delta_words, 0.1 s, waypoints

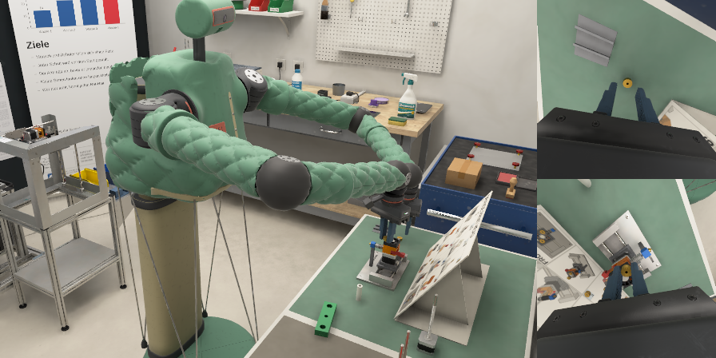R 372 766 1275, -1 100 0, -60 0 80, 17. L 475 853 1471, -1 100 0, 93 0 -36, 34. Base. Camera 900, 0 41 91, 100 -1 0

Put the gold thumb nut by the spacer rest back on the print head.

R right 0 tipaway 0 close 6 L down 1 tipaway 0 B500500499
